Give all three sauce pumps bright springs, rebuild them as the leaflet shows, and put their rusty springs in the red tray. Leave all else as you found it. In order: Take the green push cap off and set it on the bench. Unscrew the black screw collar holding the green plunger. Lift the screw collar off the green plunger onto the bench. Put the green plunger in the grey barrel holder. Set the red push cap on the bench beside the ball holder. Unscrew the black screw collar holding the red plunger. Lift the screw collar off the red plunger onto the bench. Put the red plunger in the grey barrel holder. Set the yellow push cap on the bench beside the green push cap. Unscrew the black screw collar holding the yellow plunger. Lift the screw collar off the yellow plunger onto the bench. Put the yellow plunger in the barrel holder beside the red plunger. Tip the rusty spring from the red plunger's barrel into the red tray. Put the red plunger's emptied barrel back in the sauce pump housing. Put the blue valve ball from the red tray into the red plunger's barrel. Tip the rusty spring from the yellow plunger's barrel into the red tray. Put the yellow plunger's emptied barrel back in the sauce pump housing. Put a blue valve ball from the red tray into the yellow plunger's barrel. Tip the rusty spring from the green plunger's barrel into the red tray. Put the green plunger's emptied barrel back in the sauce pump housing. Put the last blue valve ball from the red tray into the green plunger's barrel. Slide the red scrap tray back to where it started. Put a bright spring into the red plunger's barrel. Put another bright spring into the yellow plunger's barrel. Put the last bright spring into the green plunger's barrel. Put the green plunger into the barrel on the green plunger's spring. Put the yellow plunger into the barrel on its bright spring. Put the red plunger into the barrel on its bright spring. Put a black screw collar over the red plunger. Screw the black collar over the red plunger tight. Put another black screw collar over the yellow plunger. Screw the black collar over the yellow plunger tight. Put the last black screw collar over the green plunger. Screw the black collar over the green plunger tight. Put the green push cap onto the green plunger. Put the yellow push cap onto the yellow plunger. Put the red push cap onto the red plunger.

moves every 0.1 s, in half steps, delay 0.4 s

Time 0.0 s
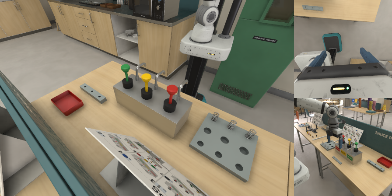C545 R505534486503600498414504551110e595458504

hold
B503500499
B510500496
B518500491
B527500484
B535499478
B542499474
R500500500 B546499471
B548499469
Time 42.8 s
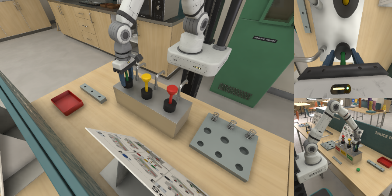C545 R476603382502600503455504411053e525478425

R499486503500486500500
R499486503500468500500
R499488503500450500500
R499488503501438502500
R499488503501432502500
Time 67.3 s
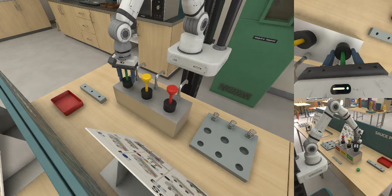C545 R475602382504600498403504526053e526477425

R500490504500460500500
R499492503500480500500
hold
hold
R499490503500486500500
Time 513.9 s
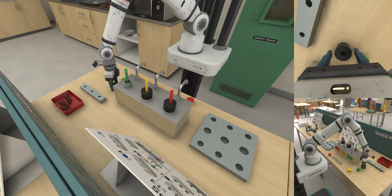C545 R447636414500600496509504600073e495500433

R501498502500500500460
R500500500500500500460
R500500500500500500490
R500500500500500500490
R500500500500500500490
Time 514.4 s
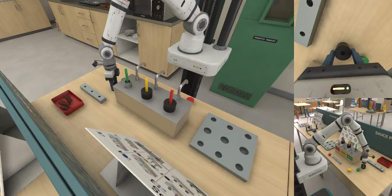C545 R447636415500600496507504600053e495499434

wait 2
R503484501500494500500
R503466501500486500500
R502448499500480500500
R501440497500474500500
R502438495500468500500
R504440494500466500500
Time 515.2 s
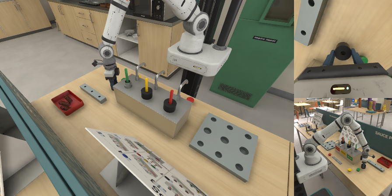C545 R447634415500600496504504600052e496499434

R504440494500466500500
R504440494500466500500
R504440494500464500500
R504442494500464500500
R504442494500466500500
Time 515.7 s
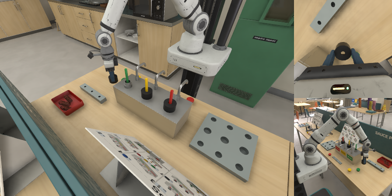C545 R448618414501600496477504597052e503489436

R505442493500466500500
R505440491499466498500
R503440492499464498500
R503440492500464500500
R505442493502466499500
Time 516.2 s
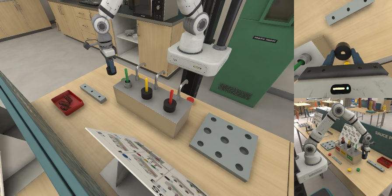C545 R449600411502600496444504582052e513479439

R505442493500466500500
R505444491500464500500
R507450488500464500500
R514458482500466500500
R523470475500466500500
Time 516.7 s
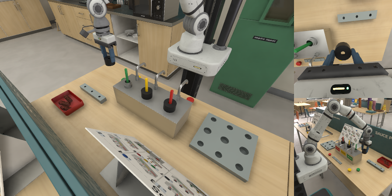C545 R450586409503600497422504562052e519475441

R531480467500466500500
R537490462500466500500
R538498459500464500500
R538500459499464498500
R540498458499466498500
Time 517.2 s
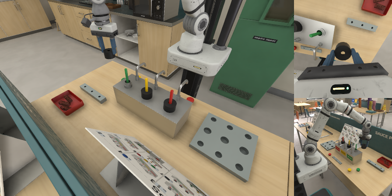C545 R454574404504600499406504533052e526471441

R540496460500466500500
R540496460500464500500
R539498461500466500500
R537500462500468500500
R529502468497474499500
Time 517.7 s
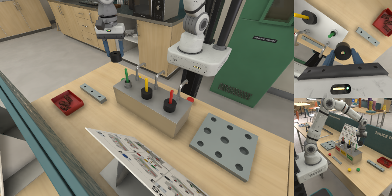C545 R465573391504600500400504497052e533469438

R522506476497482499500
R512514488500490500500
R504520496
R502526499
R501528502
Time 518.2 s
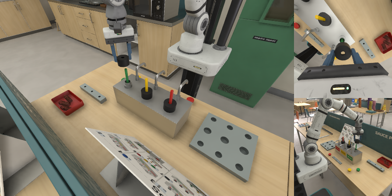C545 R474574382504600501404504471052e536468435

R501528502
R501524502
R500522500
R500520500
R500512500
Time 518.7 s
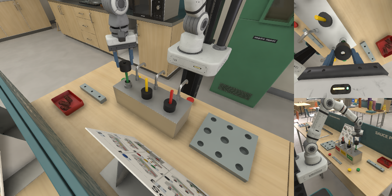C545 R475580382504600501405504469052e534470433

hold
hold
R501504502
R501508502
R501510502
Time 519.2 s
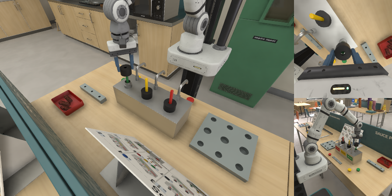C545 R475585382504600501405504469052e532471431

R501512502
R500514500
R499516498
R500522500
R500528500
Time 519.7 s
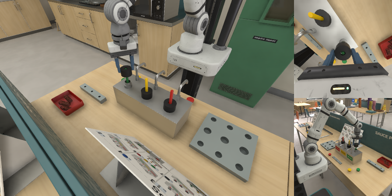C545 R475587382504600501405504469052e532472430

R499532498
R499534498
R500534500
R501528502
R501520502
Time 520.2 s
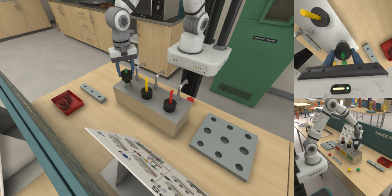C545 R475594382504600501405504469052e529474428

R501512502
R500508500
R500508500
R500508500
R500510500
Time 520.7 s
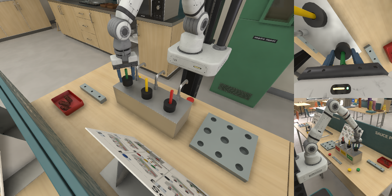C545 R475601382504600501405504469052e526477426

hold
hold
R500506500500514500500
R500506500500536500500
R500506500500568500500
